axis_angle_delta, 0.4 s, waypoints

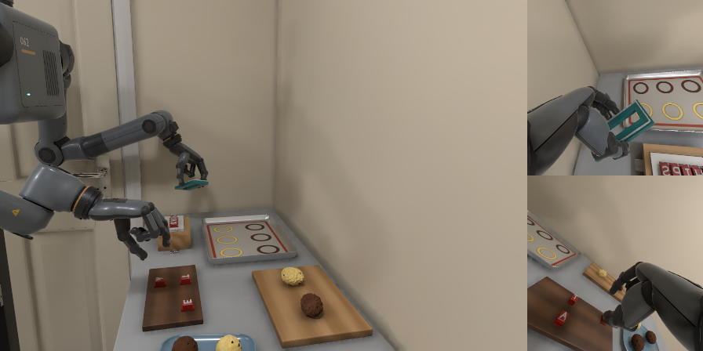R 410 -240 125, 42 -3 -91, 91 6 42, 19, tips 17 22 124, 26 70 125, 6 44 75, -13 40 66. L 449 247 148, 1 -41 -91, -83 -51 23, 52, tips 17 -12 124, 27 -80 124, 6 -80 124, -13 -41 58. Camera 548 -963 418, 11 97 -20, 99 -11 1

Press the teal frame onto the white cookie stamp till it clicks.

right position: 0.0 0.0 0.0; gripper: 1.9; thumb: 0.0 -0.1 0.0; index: 0.0 0.0 0.0; middle: 0.0 0.0 -0.1; ring: 0.0 0.0 0.0
left position: -2.7 -5.9 -0.1; rotation: 0.55 -0.27 -0.79 23.3; gripper: 3.7; thumb: 0.0 -0.6 0.0; index: 0.0 0.4 -0.1; middle: 0.0 0.3 -0.1; ring: 0.0 0.0 0.0
